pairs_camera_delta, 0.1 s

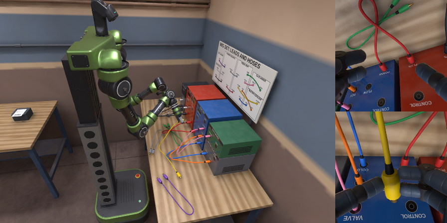R 106 80 1385, 32 70 64, -33 -55 77, 15, tips 0 -16 128, 12 16 130, -12 16 130. L 11 -59 1513, 22 85 48, 31 -52 79, 60, tips 0 39 137, 12 -38 138, -12 -38 138. Base. Camera 1061, 4 -83 -56

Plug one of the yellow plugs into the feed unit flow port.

R: position x=+27 y=+20 z=+24 rotation rx=-0.5 ry=-0.1 rz=+5.5 grip=-15 thumb thumb_x=+0 thumb_y=+7 thumb_z=-4 index index_x=+0 index_y=-5 index_z=-2 middle middle_x=+0 middle_y=-5 middle_z=-2 | L: grip=-1 thumb thumb_x=+0 thumb_y=-1 thumb_z=+0 index index_x=+0 index_y=+1 index_z=+0 middle middle_x=+0 middle_y=+1 middle_z=+0 | base forward=+0 left=+0 turn_left=+0.0
